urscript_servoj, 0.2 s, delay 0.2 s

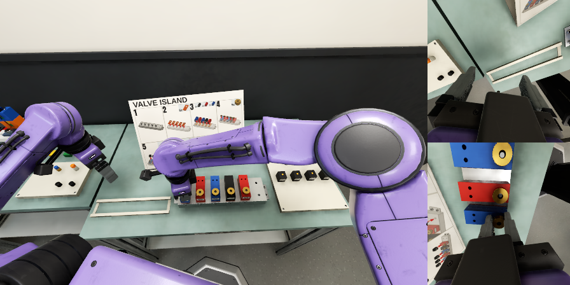R joints 123 -19 65 88 -32 -71 169, 330 172 78, 0 0 -100, -87 -49 0, 23. L joints 134 114 64 132 -33 -147 62, 312 437 147, 0 0 -100, -32 -95 0, 92. Torso joints 708. Base. Head 14 49. Camera 127 20 601, 64 16 -75, 25 -97 0
servoj([2.1459, -0.3309, 1.1285, 1.5295, -0.5659, -1.2356, 2.9450]) # right
rq_move(192) # right
servoj([2.3372, 1.9874, 1.1239, 2.3023, -0.5704, -2.5720, 1.0898]) # left
rq_move(6) # left
set_torso([0.708])
set_base([0.000, 0.000, 0.0000])
set_head([0.2488, 0.8485])

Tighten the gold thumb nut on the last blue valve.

servoj([2.1466, -0.3322, 1.1302, 1.5273, -0.5622, -1.2387, 2.9458]) # right
rq_move(151) # right
servoj([2.3386, 1.9864, 1.1210, 2.3007, -0.5726, -2.5705, 1.0884]) # left
